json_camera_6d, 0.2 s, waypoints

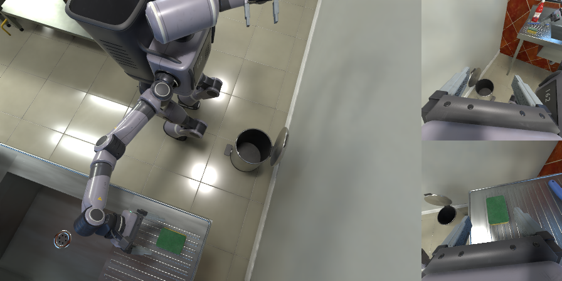R -187 307 717, 66 44 61, -33 90 -28, 94. L 195 -454 833, 10 97 20, -99 9 8, 94. Camera 1742, 1 -29 -96
{"right": {"position": [-0.187, 0.307, 0.717], "rotation": [0.674, 0.017, -0.738, -0.332, 0.900, -0.282], "gripper": 0.094}, "left": {"position": [0.195, -0.454, 0.833], "rotation": [-0.059, 0.206, -0.977, -0.993, 0.089, 0.079], "gripper": 0.094}}

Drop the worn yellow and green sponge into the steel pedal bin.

{"right": {"position": [-0.176, 0.321, 0.728], "rotation": [0.674, 0.017, -0.738, -0.332, 0.900, -0.282], "gripper": 0.094}, "left": {"position": [0.195, -0.454, 0.833], "rotation": [-0.059, 0.207, -0.977, -0.993, 0.089, 0.079], "gripper": 0.094}}
